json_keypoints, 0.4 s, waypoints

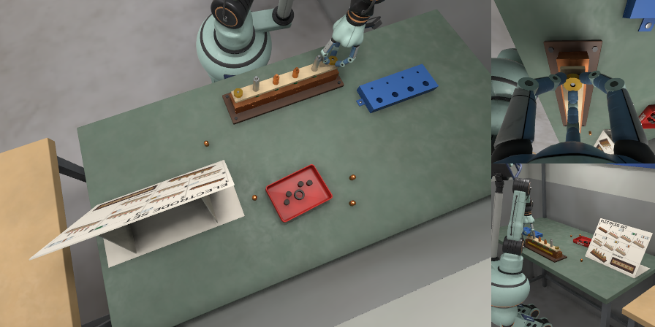R 209 286 95, 1 -10 -99, 93 -36 4, 24, tips 0 -20 146, 17 10 146, -17 10 146. Base. Camera 716 -91 760, -30 4 -95, 19 98 -2
{"arm": {"points": [207.6, 298.0, 214.0, 188.3, 293.8, 93.6, 228.9, 277.9, 95.6], "thumb": [0.0, -20.0, 145.6], "index": [16.8, 9.7, 146.0], "middle": [-17.4, 9.8, 146.0]}, "base": [0.0, 0.0, 0.000]}

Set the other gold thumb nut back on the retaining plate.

{"arm": {"points": [207.3, 298.3, 216.5, 191.6, 303.5, 95.2, 224.8, 267.9, 99.2], "thumb": [0.0, -24.0, 145.5], "index": [19.4, 11.2, 146.2], "middle": [-20.5, 11.5, 146.1]}, "base": [0.0, 0.2, 0.000]}
